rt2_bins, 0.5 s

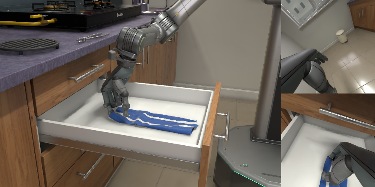R 533 -612 601, 28 35 -89, -25 -87 -42, 20, tips 18 29 148, 18 82 149, 8 52 89, -12 48 78, -26 47 71. L 729 265 913, 0 0 -100, -100 0 0, 114, tips 18 13 147, 25 -124 148, 5 -125 149, -15 -125 145, -33 -123 122. Camera 1328 -280 998, -89 -29 -35, -31 95 1

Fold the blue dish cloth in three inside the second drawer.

0 127 136 142 134 126 129 211 128 128 128 128 128 128 128 128 128 128 128 128 128 128 128 128 128 128 128 128 128 0 128 128 128 128 128 128 128 128 128 128 128 128 128 128 128
